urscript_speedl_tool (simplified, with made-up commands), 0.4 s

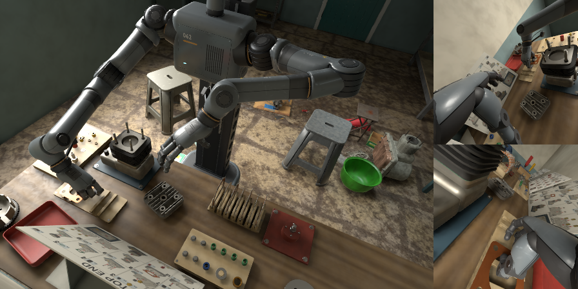R -387 836 517, 0 100 0, 87 0 -49, 18, tips 18 23 107, 26 70 109, 6 44 75, -13 40 67. L -42 588 512, 0 100 0, 86 0 51, 96, tips 16 29 114, 31 -122 114, 6 -122 115, -20 -122 112. Base. Camera 832, 7 72 69, 100 -9 0

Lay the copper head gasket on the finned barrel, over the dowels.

right: speedl(in_tool([0.000, 0.000, 0.000, 0.00, 0.00, 0.00]), a=5)
right: rq_move(214)
right: set_thumb([0.000, 0.000, 0.000])
right: set_index([0.001, -0.013, -0.001])
right: set_middle([0.000, 0.000, 0.000])
right: set_ring([0.000, 0.000, 0.000])
left: speedl(in_tool([0.000, 0.000, 0.000, 0.00, 0.00, 0.00]), a=5)
left: rq_move(0)
left: set_thumb([0.000, 0.000, 0.000])
left: set_index([0.000, 0.000, 0.000])
left: set_middle([0.000, 0.000, 0.000])
left: set_ring([0.000, 0.000, 0.000])
set_base([0.000, 0.000, 0.000])
